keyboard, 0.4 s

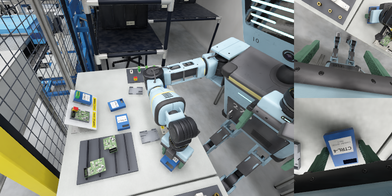R 125 609 269, 0 100 0, 71 0 -70, 73. L 291 327 186, 0 100 0, -49 0 87, 110. Base. Camera 624, 2 70 71, 100 -3 0

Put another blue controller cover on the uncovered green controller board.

R> r1 x24
